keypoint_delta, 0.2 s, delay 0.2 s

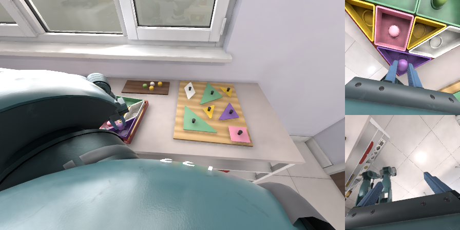R 461 216 -126, 0 100 0, 77 0 -64, 110. L -231 449 322, 0 100 0, 84 0 54, 26. Base. Head 40 50. Camera 526, 0 77 64, 100 0 0

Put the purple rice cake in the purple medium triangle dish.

R500500500 L500515498496499498504499503
